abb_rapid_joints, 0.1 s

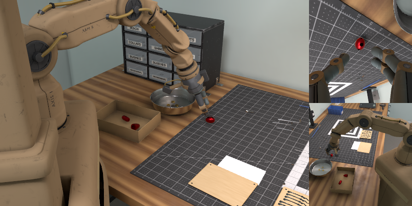R joints 52 73 60 -34 33 -31, 322 -411 61, 6 -41 -91, 99 -12 12, 31, tips 0 -23 122, 10 22 123, -10 22 123. Torso joints 460. Camera -516 -147 536, 87 -12 -47, -14 -99 -1
MoveAbsJ [52.0,73.1,59.5,-34.4,32.5,-30.7], vmax, fine, tool0;
g_MoveTo 31.0;
Set_thumb [0.0,-23.3,122.2];
Set_index [9.7,21.9,122.8];
Set_middle [-9.7,22.3,123.5];
Set_torso [460.2];

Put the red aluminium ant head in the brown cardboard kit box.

MoveAbsJ [52.1,74.8,57.5,-34.4,32.4,-31.1], vmax, fine, tool0;
g_MoveTo 30.3;
Set_thumb [0.0,-23.1,122.1];
Set_index [9.7,21.5,122.7];
Set_middle [-9.7,22.7,123.4];
